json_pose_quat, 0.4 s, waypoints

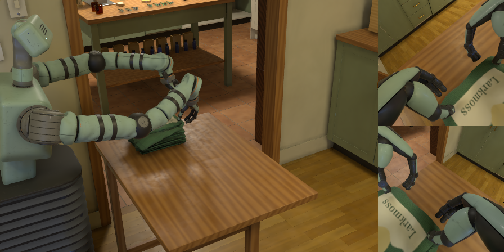R 647 -21 101, -48 32 -82, 88 20 -43, 26, tips 12 20 104, 17 59 105, 3 58 105. L 648 93 101, -49 -24 -84, -87 18 45, 27, tips 13 -20 104, 18 -59 105, 3 -59 105. Base. Camera -25 -1516 903, 38 81 -45, 90 -44 -5
{"right": {"position": [0.647, -0.021, 0.101], "rotation": [0.301, -0.630, -0.715, 0.038], "gripper": 0.026, "thumb": [0.012, 0.020, 0.104], "index": [0.017, 0.059, 0.105], "middle": [0.003, 0.058, 0.105]}, "left": {"position": [0.648, 0.093, 0.101], "rotation": [0.274, 0.636, -0.718, -0.074], "gripper": 0.027, "thumb": [0.013, -0.020, 0.104], "index": [0.018, -0.059, 0.105], "middle": [0.003, -0.059, 0.105]}, "base": [0.000, 0.000, 0.000]}

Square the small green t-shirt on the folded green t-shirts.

{"right": {"position": [0.646, -0.022, 0.118], "rotation": [0.257, -0.625, -0.735, 0.057], "gripper": 0.056, "thumb": [0.012, 0.003, 0.104], "index": [0.017, 0.076, 0.105], "middle": [0.003, 0.076, 0.105]}, "left": {"position": [0.646, 0.094, 0.118], "rotation": [0.240, 0.631, -0.734, -0.074], "gripper": 0.058, "thumb": [0.012, -0.002, 0.104], "index": [0.018, -0.077, 0.105], "middle": [0.003, -0.076, 0.105]}}
